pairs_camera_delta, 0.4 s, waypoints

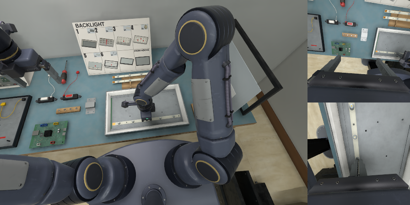R -39 73 741, 0 47 88, -14 -87 47, 3. L -397 -73 494, 0 47 88, 99 -13 7, 110. Base. Head -8 62. Camera 736, 0 -47 -88

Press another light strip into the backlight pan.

R: position x=-21 y=-144 z=+50 grip=+24 | L: position x=+0 y=+0 z=+0 rotation rx=+0.0 ry=+0.0 rz=+0.0 | base forward=+0 left=+0 turn_left=+0.0
